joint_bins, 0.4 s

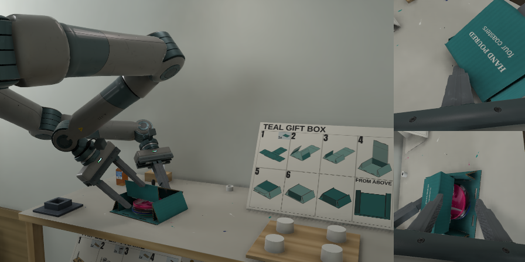R joints 94 -9 -128 117 -126 93 43, 512 21 77, 64 -23 -73, -76 -14 -63, 67. L joints 58 27 -67 67 104 -69 104, 675 62 37, -12 -69 -72, -98 19 -2, 0. Torso joints 747. Base. Camera -81 -884 421, 68 72 -15, 73 -69 -1

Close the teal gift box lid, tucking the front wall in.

128 128 128 128 128 128 128 140 128 128 128 128 128 128 128 1 128 128 128 128
